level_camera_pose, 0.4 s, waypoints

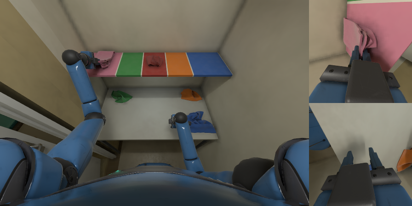R 144 764 349, -5 95 30, 1 -30 95, 50. L -388 406 635, 0 60 80, 0 80 -60, 13. Base. Head 0 54. Camera 1697, 0 81 58, 100 0 0
R536691337495595530501470595050 L403602409500560580500580440013 B500500500 E500500

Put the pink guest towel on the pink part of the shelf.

L403606404501562579500579438009
